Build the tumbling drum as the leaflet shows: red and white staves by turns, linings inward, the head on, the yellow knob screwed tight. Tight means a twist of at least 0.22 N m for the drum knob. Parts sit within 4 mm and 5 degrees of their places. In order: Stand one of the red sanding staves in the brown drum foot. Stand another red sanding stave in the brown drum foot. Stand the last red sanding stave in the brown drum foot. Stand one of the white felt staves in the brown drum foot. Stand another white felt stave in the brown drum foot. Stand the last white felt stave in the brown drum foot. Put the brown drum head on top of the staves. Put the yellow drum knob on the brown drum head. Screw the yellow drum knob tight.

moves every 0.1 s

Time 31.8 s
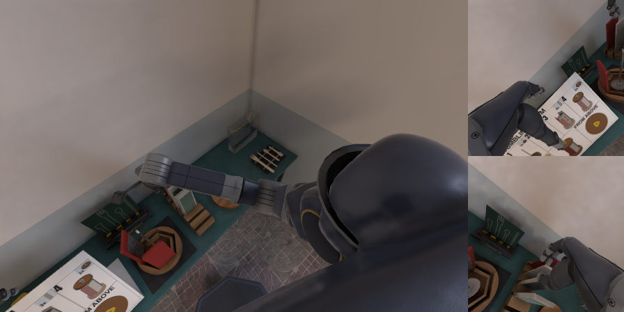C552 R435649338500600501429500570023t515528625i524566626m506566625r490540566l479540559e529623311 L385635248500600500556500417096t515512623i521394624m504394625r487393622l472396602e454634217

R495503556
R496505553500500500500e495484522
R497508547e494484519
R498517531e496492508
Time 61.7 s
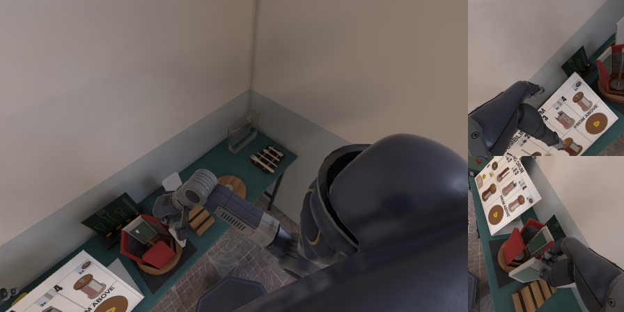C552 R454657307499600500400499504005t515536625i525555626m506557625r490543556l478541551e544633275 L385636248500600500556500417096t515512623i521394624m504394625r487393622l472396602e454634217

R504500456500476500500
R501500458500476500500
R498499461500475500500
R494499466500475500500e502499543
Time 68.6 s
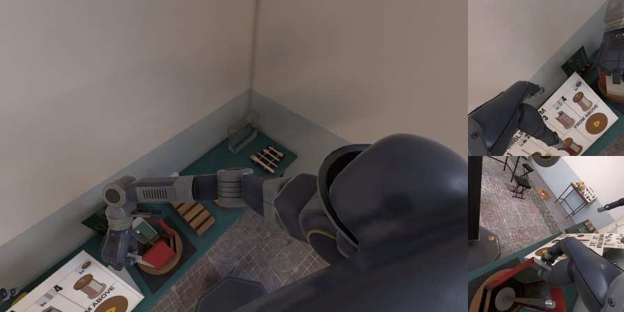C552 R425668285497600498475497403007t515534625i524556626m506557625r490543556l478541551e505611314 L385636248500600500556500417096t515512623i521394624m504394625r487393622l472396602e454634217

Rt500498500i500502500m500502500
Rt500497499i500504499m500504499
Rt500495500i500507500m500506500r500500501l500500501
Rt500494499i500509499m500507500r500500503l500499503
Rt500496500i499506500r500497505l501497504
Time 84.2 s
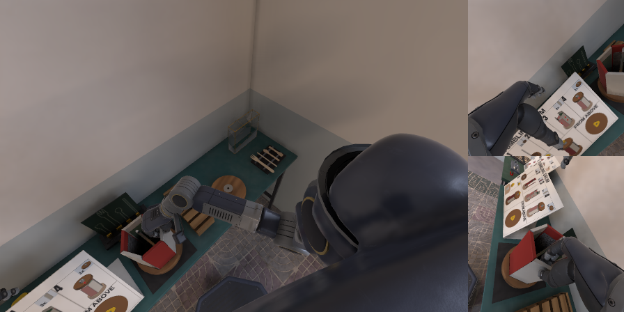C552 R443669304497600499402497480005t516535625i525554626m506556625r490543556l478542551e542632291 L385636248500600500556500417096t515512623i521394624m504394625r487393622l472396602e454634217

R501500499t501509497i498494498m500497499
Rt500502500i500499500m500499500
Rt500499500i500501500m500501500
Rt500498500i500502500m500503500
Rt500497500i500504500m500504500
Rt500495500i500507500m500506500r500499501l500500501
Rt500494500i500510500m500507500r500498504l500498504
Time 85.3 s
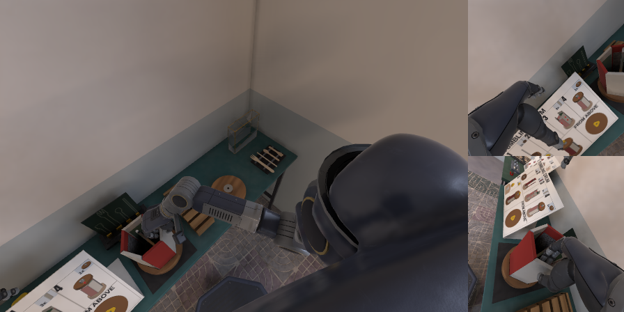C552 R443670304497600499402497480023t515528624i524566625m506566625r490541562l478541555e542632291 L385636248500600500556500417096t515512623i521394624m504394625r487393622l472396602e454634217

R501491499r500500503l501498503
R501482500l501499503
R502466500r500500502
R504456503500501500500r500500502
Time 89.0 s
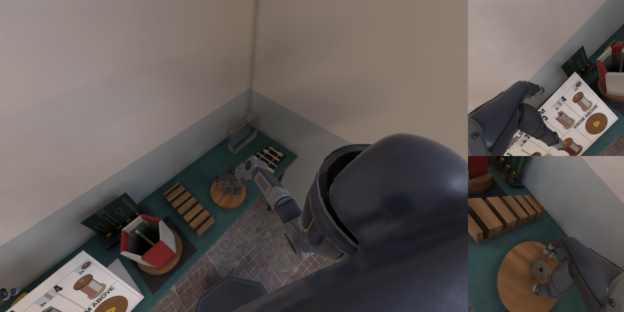C552 R496707366500600499410500544067t515506624i524588625m506588625r490540566l479539560e549631290 L385636248500600500556500417096t515512623i521394624m504394625r487393622l472396602e454634216

R500514499
R501507499
hold
hold
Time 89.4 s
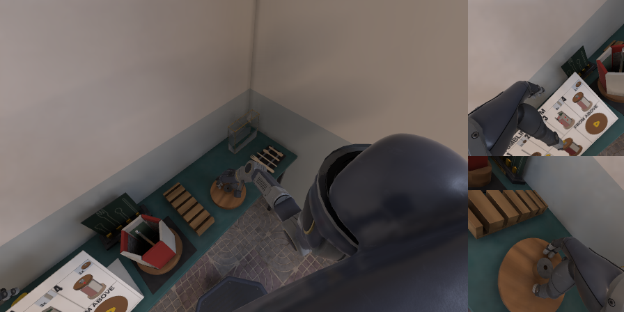C552 R496710366500600500410500544067t515505624i524588625m506588625r490540566l479539560e549631291 L385636248500600500556500417096t515512623i521394624m504394625r487393622l472396602e454634216

hold
Rt501511500i497493500m498493500
Rt503522501i498486501m497487501
Rm498487501
Ri500487500m499487500
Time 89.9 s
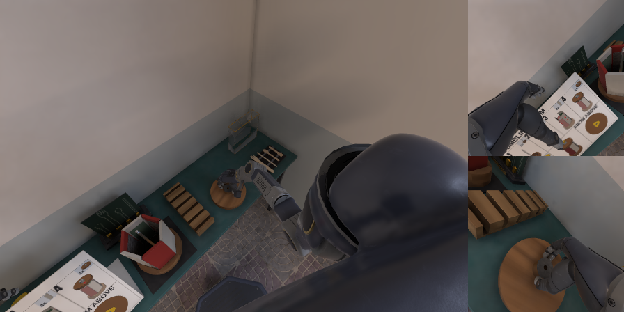C552 R496710366500600500410500544041t517520625i522576626m504577626r490540566l479539560e549631291 L385636248500600500556500417096t515512623i521394624m504394625r487393622l472396602e454634216

Rt501512499i499490499m500489499
Rt501516497i499485498m500488498
R500500499t501519496m501485497
hold
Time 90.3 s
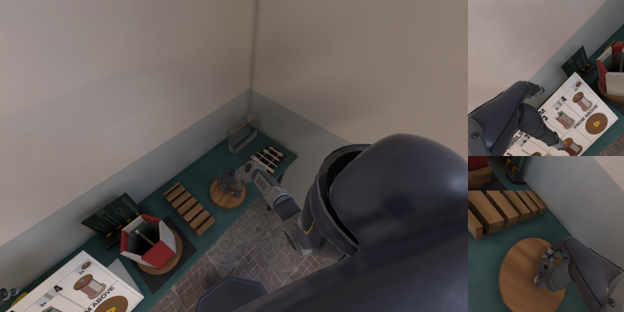C552 R496710366500600500410500544035t518521626i521572627m503571627r490540566l479539560e549631291 L385636248500600500556500417096t515512623i521394624m504394625r487393622l472396602e454634216

Rt500521495
Rt500522495
Rt499524494
hold
R501499499
R501492499
R501483499
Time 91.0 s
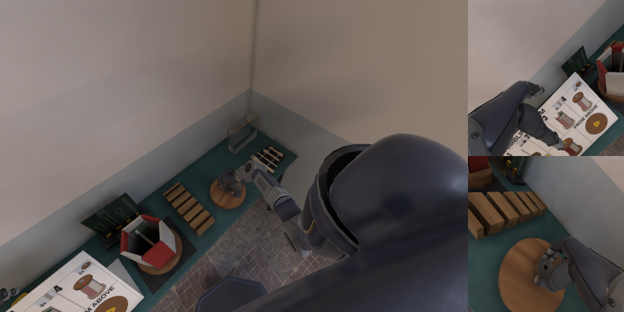C552 R496708365500600499410500544035t517521626i521572627m504572628r490540566l479539560e549631290 L385636248500600500556500417096t515512623i521394624m504394625r487393622l472396602e454634216

R500469500
R498457498501499499500
R493453493500497499500
R488453488500494500500
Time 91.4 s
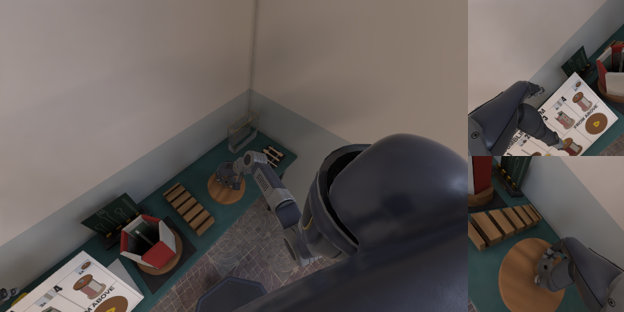C552 R494691364500600500409500541035t517521626i521572627m504572628r490540566l479539560e548632285 L385636248500600500556500417096t515512623i521394624m504394625r487393622l472396602e454634216

R482454482500491500500
R478454477500489500500e503500502
R475455474499487500500e504499507
R475456474499487500500e502498511
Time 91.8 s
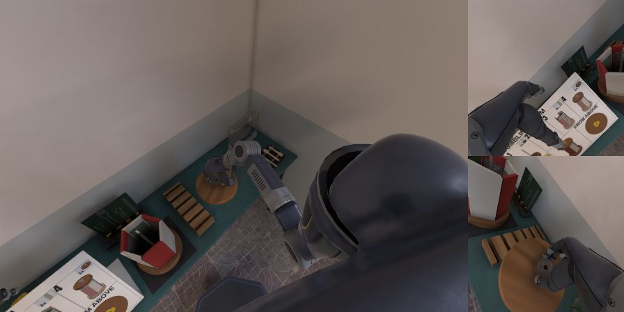C552 R484671354500600500403500524035t517521626i522572627m504572628r490540566l479539560e548632285 L385635248500600500556500417096t515512623i521394624m504394625r487393622l472396602e454634216

R474456474500487500500e502496516
R475455475500488500500
R475456475499488501500
R475457474499487501500
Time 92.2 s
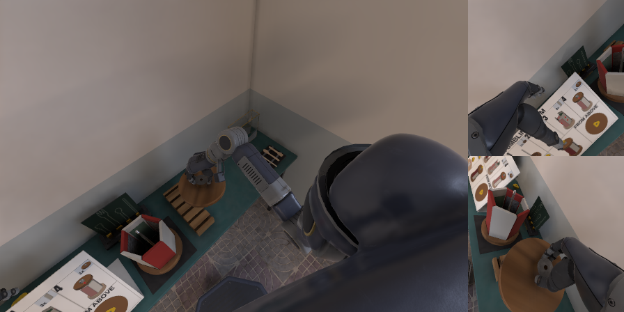C552 R473652343500600500400500505035t517521626i522572627m504572628r490540566l479539560e549630293 L385636248500600500556500417096t515512623i521394624m504394625r487393622l472396602e454634216

R474462473500488500500
R472469472500490500500
R471479470499491500500
R472488470499492500500
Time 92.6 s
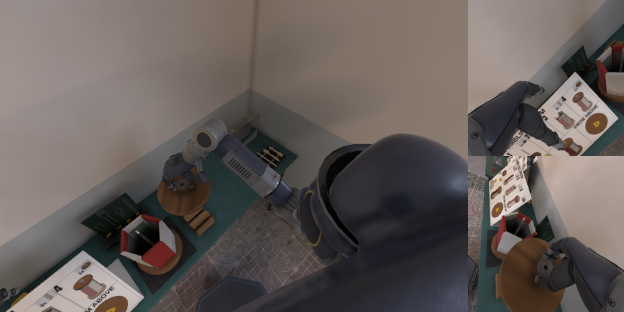C552 R460641330501600499401501489035t517521626i522572627m504572628r490540566l479539560e545627304 L385636248500600500556500417096t515512623i521394624m504394625r487393622l472396602e454634216

R472494470500494501500
R472498471500495501500
R472500471500495501500e486495510
R472500471500495501500e484494511
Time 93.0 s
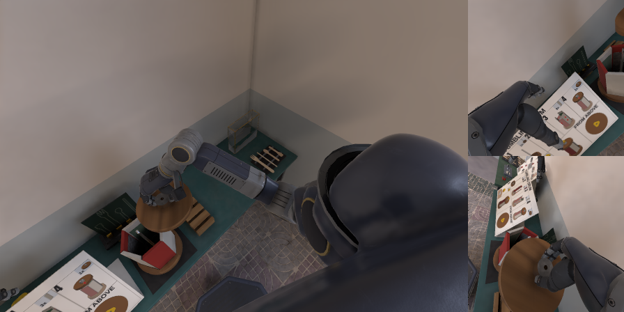C552 R447641318501600500402501481035t517521626i522572627m504572628r490540566l479539560e539625309 L385636248500600500556500417096t515512623i521394624m504394625r487393622l472396602e454634216

R472500471500495501500e481494509
R472500471500495500500e479493508
R473500471500495500500e478492508
R474500473500495501500e478493507
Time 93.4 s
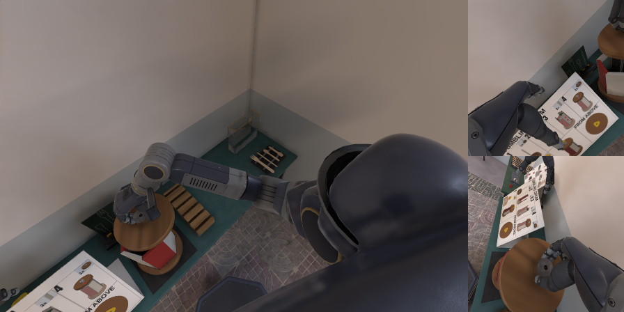C552 R434642305501600499404501473035t517521626i522572627m504572628r490540566l479539560e530621313 L385636248500600500556500417096t515512623i521394624m504394625r487393622l472396602e455634216

R480500478500496501500e482494504
R487499485500498501500
R495498493500499501500
R500498498
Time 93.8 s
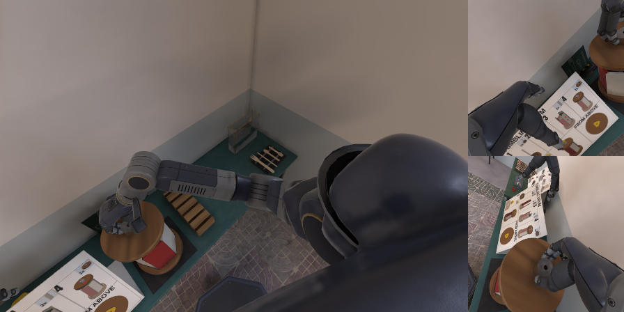C552 R429642300501600499405500470035t517521626i522572627m504572628r490540566l479539560e524620314 L385636248500600500556500417096t515512623i521394624m504394625r487393622l472396602e455634216

hold
hold
hold
hold
R502499499501500500500
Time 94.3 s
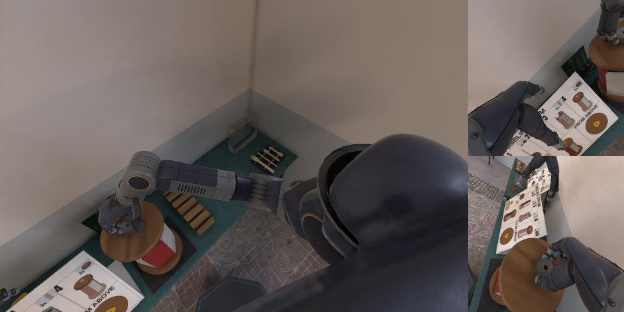C552 R428642300500600500405500470035t517521626i522572627m504572628r490540566l479539560e524620314 L385636248500600500556500417096t515512623i521394624m504394625r487393622l472396602e455634216

R503501498502501501500
R503503498502501502500
R503503498502501502500
R503503498502501502500
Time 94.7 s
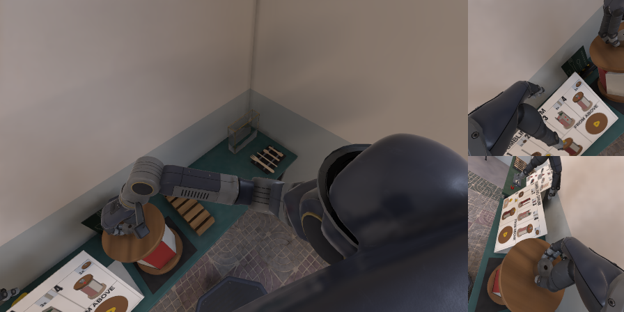C552 R429644299498600503404499472035t517521626i522572627m504572628r490540566l479539560e525621312 L385636248500600500556500417096t515512623i521394624m504394625r487393622l472396602e455634216

R503504498
R502504499
R501504500
R501504500
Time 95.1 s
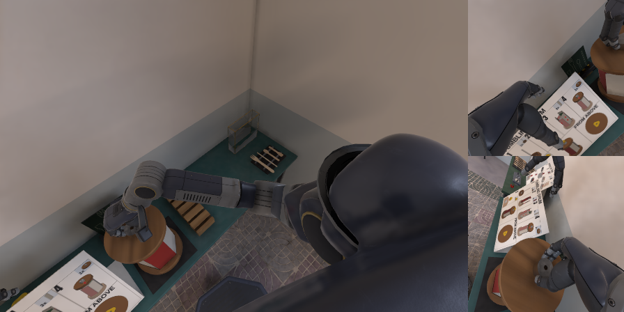C552 R429647299497600503404498472035t517521626i522572627m504572628r490540566l479539560e527622310 L385636248500600500556500417096t515512623i521394624m504394625r487393622l472396602e455634216

R501504500
R501504499
R502504499
R502503499500501500500
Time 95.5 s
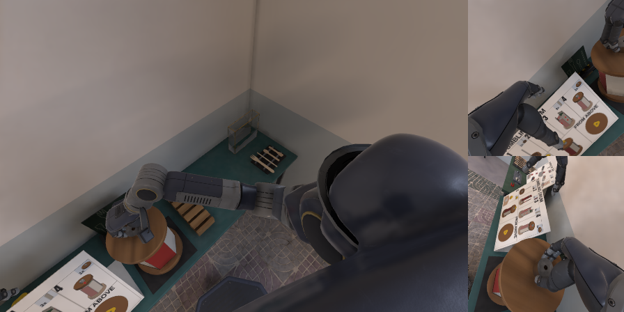C552 R429649299498600503404499472035t517521626i522572627m504572628r490540566l479539560e528623309 L385636248500600500556500417096t515512623i521394624m504394625r487393622l472396602e455634216

R501503499
R501504499
R502504499
R502504499
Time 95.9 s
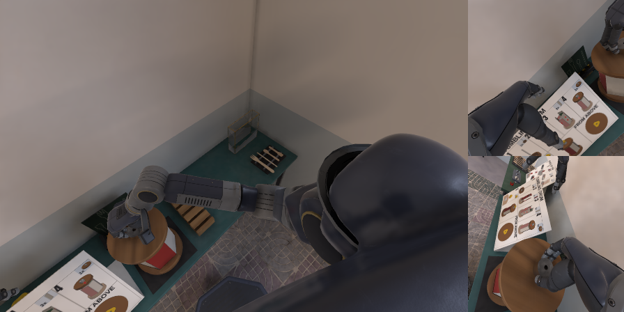C552 R429651299497600503404498473035t517521626i522572627m504572628r490540566l479539560e528624309 L385636248500600500556500417096t515512623i521394624m504394625r487393622l472396602e454634216

R501506499
R501508500
R501507499
R502504499
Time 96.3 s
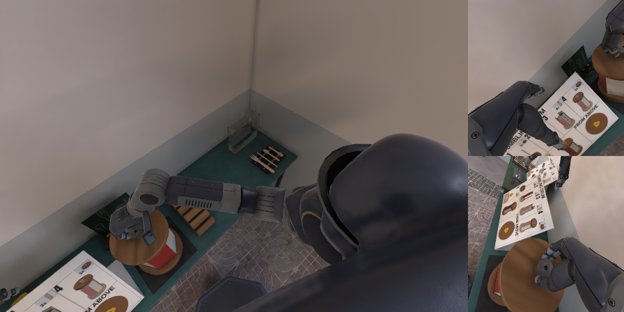C552 R429654299498600503404499473035t517521626i522572627m504572628r490540566l479539560e529624307 L385636248501600500556500417096t515512623i521394624m504394625r487393622l472396602e455634216

R502503499
R501503499
R501503499
R501503499
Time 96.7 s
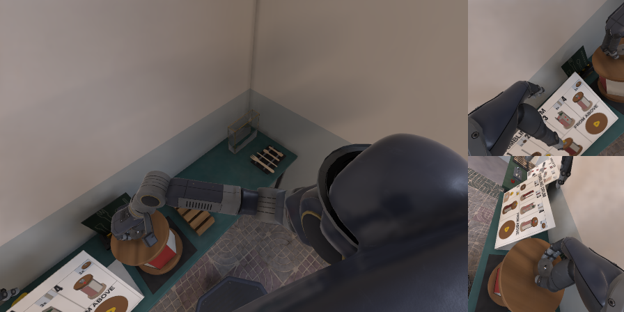C552 R429656299498600503404499473035t516521626i522572627m504572628r490540566l479539560e529625307 L385636248500600500556500417096t515512623i521394624m504394625r487393622l472396602e455634216

R502504499
R502504499
R501504499
hold
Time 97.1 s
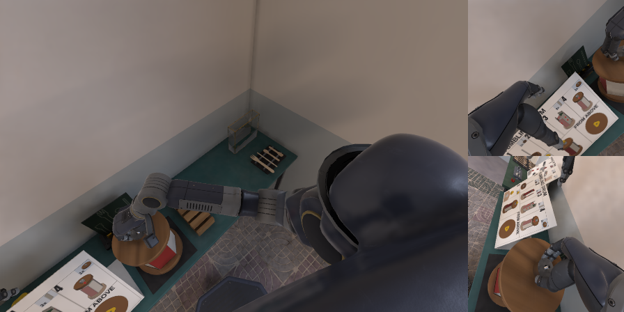C552 R429658299497600503404498473035t516521626i522572627m504572628r490540566l479539560e530625306 L385636248500600500556500417096t515512623i521394624m504394625r487393622l472396602e454634216

R502501499
hold
hold
R502502499t499504499i500493499m501492498
Rt500501500i500499500m500499500
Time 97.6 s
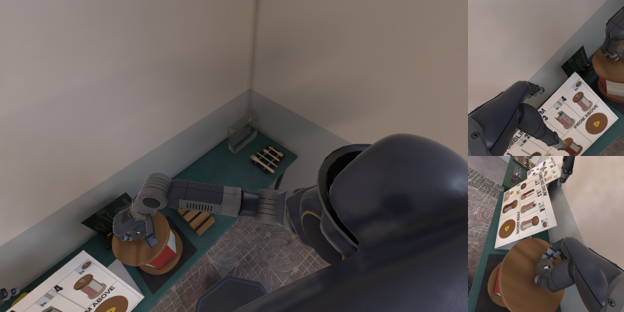C552 R429658299497600503404498473036t516520626i522572627m504571628r490540566l479539560e530625306 L385636248500600500556500417096t515512623i521394624m504394625r487393622l472396602e454634216

Rt500499500i500502500m500502500
Rt500499500i499504500m500503500
R502501500t500497500i499504500m500504500
Rt500495499i500506499m500506499
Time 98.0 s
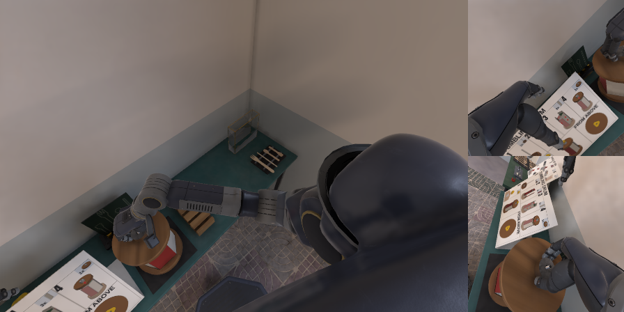C552 R429659299498600503404499473043t516518626i521576627m504575628r490540566l479539560e530626306 L385636248500600500556500417096t515512623i521394624m504394625r487393622l472396602e454634216

Rt499489499i501511499m501512498
Rt499484499i502516499m502513498
Rt500482500i502522500m502519499
Rt500482499i502521498m501521499
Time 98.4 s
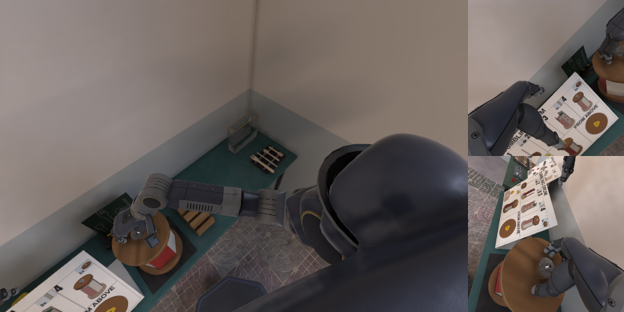C552 R429659299498600503404499473081t516500625i523598626m505593626r490540566l479539560e530626306 L385636248500600500556500417096t515512623i521394624m504394625r487393622l472396602e454634217

Rt500500499i501498499m501501499
hold
hold
hold
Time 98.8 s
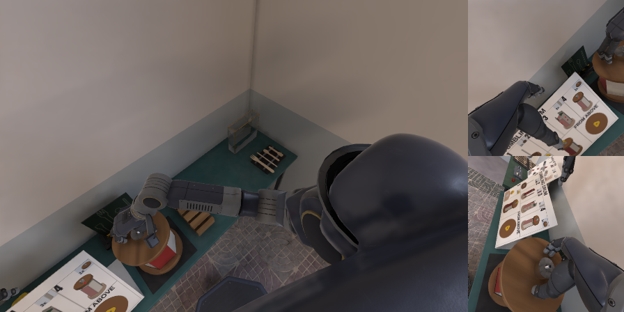C552 R429659299498600503404499473073t515503624i524591625m506591625r490540566l479539560e530626306 L385636248500600500556500417096t515512623i521394624m504394625r487393622l472396602e454634217

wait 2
R501496499
R501489499
R504479503501500500500
R511469511503499500500
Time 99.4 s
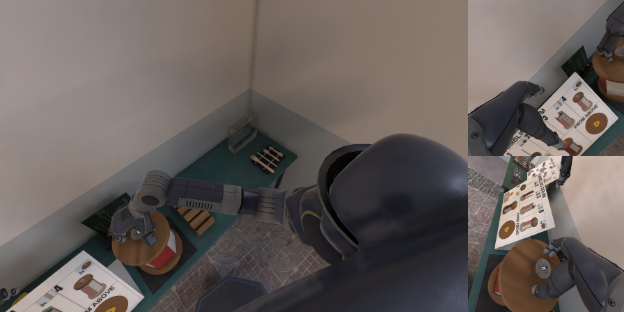C552 R430654300498600504404499473073t515503624i524591625m506591625r490540566l479539560e529625307 L385636248500600500556500417096t515512623i521394624m504394625r487393622l472396602e455634217

R520469522504499499500e506494514
R530481533506499498500e516497510
R536491539508499498500
R538494541508499498500
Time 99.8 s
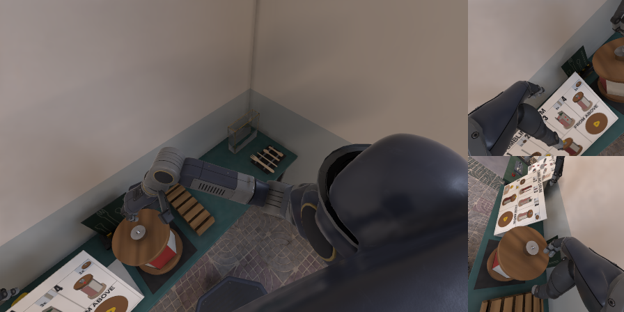C552 R441645313499599513404503472073t515503624i524591625m506591625r490540566l479539560e536624310 L385636248501600500556500417096t515512623i521394624m504394625r487393622l472396602e454634216

R537494541508499497500
R537494541508499497500
R537495542508499497500
R537495541508499498500e520497503
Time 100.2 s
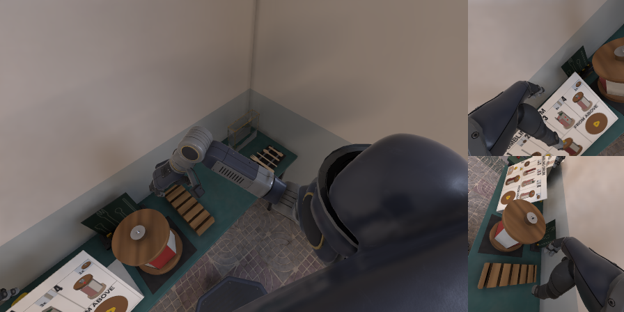C552 R458642333502597525405510471073t515503624i524591625m506591625r490540566l479539560e545625309 L385636248500600500556500417096t515512623i521394624m504394625r487393622l472396602e454634217

R535494539508499498500e519496504
R533495537507499498500
R528495531506499498500
R521496522505499498500
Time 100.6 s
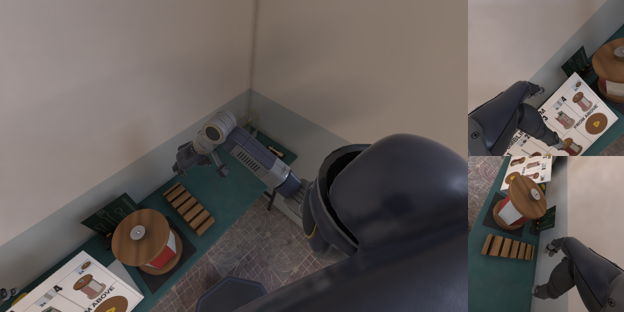C552 R472640349504593535406515471073t515503624i524591625m506591625r490540566l479539560e552623309 L385635248500600500556500417096t515512623i521394624m504394625r487393622l472396602e454634216

R513498513
R506499505501500499500
hold
hold
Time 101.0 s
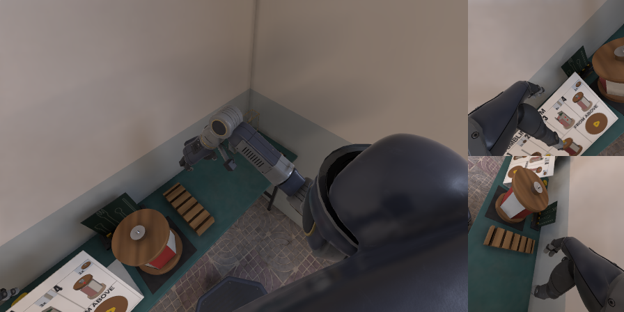C552 R476639353505593538406517470073t515503624i524591625m506591625r490540566l479539560e554623310 L385636248500600500556500417096t515512623i521394624m504394625r487393622l472396602e454634216

hold
hold
B501501502
B502503508
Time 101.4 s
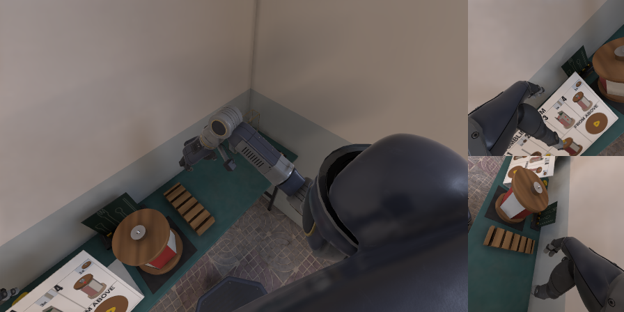C552 R475639353505593538406517471073t515503624i524591625m506591625r490540566l479539560e553623310 L385635248500600500556500417096t515512623i521394624m504394625r487393622l472396602e454634217

B505506517
B508509527
B511512536
B513515544
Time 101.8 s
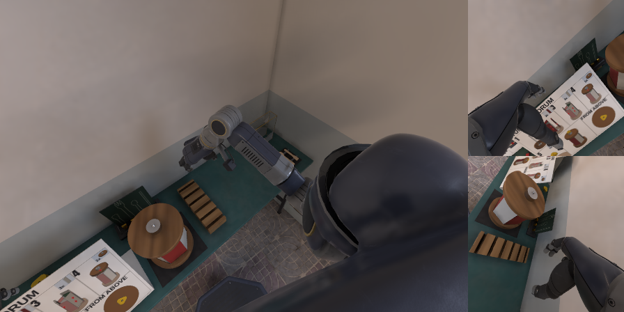C552 R475639353505593538406517470073t515503624i524591625m506591625r490540566l479539560e555623309 L385635248500600500556500417096t515512623i521394624m504394625r487393622l472396602e454634217

B515518552
B516521559
B518523565
B519525570
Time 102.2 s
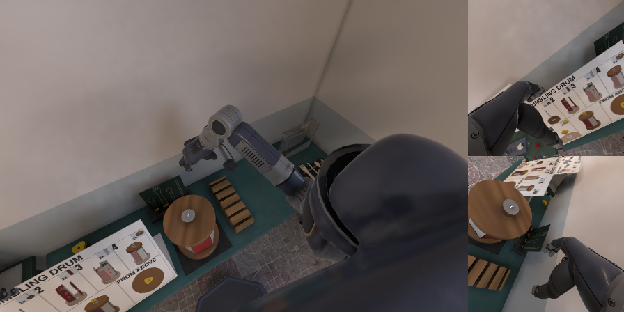C552 R475639353505593538406517471073t515503624i524591625m506591625r490540566l479539560e557623308 L385635248500600500556500417096t515512623i521394624m504394625r487393622l472396602e455634217

B520526574
B521527576
B521527578
R500499499 B521528579
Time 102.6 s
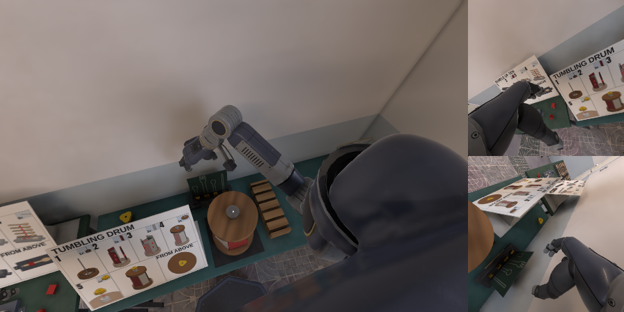C552 R476639353505593537406517471073t515503624i524591625m506591625r490540566l479539560e558623308 L385636248500600500556500417096t515512623i521394624m504394625r487393622l472396602e456634217

B521528578
B521527575
B520525572
B519523568
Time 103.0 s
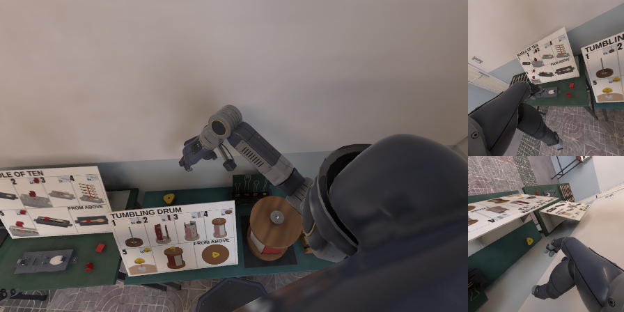C552 R476639353506593538406518471073t515503624i524591625m506591625r490540566l479539560e558622308 L385636248501600500556500417096t515512623i521394624m504394625r487393622l472396602e456634217

B517522562
B515520556
B514517549
B512514540
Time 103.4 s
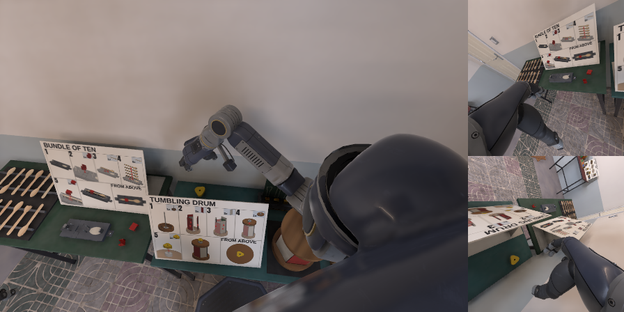C552 R476639353506592538406518471073t515503624i524591625m506591625r490540566l479539560e556622309 L386636248501600500556500417096t515512623i521394624m504394625r487393622l472396602e456634217

B509511531
B506507523
B504504514
hold
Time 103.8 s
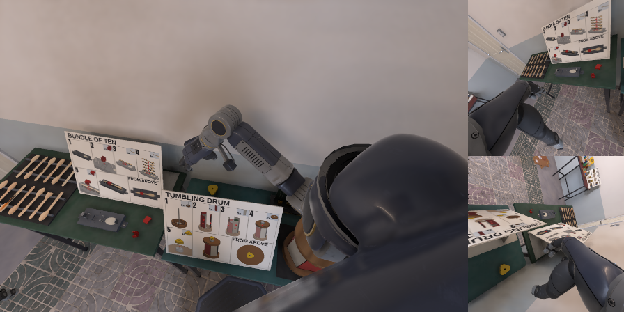C552 R476639353506592538406518471073t515503624i524591625m506591625r490540566l479539560e554622310 L385636248501600500556500417096t515512623i521394624m504394625r487393622l472396602e455634216

hold
hold
hold
hold
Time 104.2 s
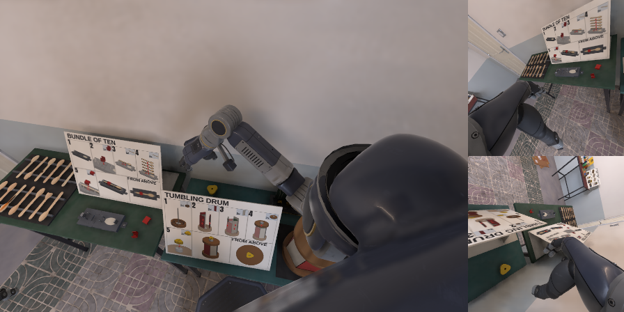C552 R475639353505593538406517471073t515503624i524591625m506591625r490540566l479539560e553622310 L385635248500600500556500417096t515512623i521394624m504394625r487393622l472396602e454634216

hold
hold
hold
R502501506
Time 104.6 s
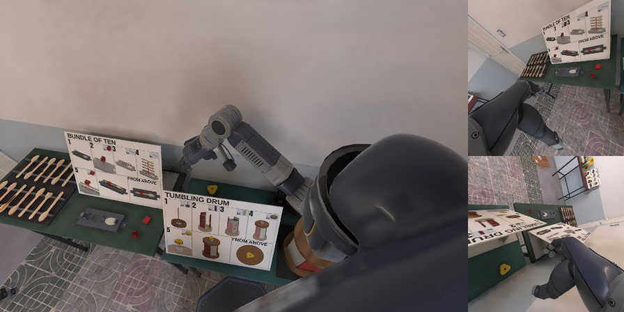C552 R475639354505593538406517470073t515503624i524591625m506591625r490540566l479539560e553622310 L385636248500600500556500417096t515512623i521394624m504394625r487393622l472396602e454634217

R503505515
R504510524
R504516530
R504525525
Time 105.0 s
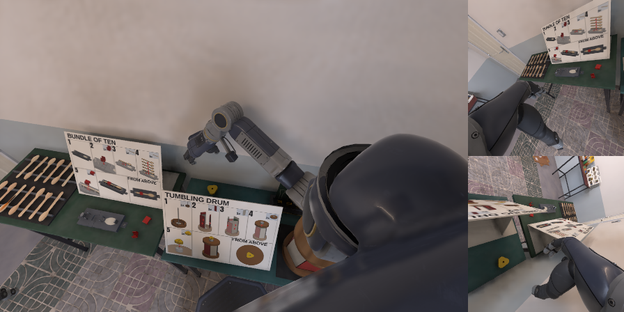C552 R477645365506593537406518471073t515503624i524591625m506591625r490540566l479539560e554621313 L385636248500600500556500417096t515512623i521394624m504394625r487393622l472396602e454634216

R503534515
R502539506
R501540500501500501500
R501541498
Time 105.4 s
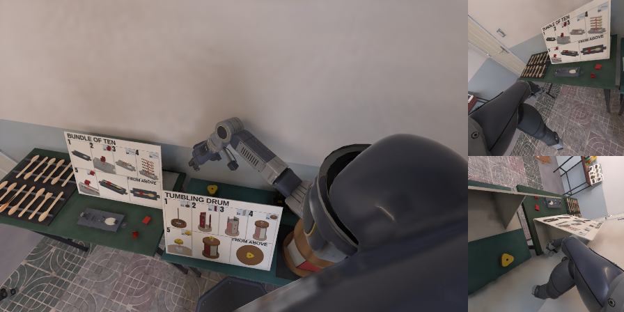C552 R477663368505593538406517471073t515503624i524591625m506591625r490540566l479539560e553624308 L385635248500600500556500417096t515512623i521394624m504394625r487393622l472396602e454634216

R500541499
R500541499
R500541499e498502496
R501541499
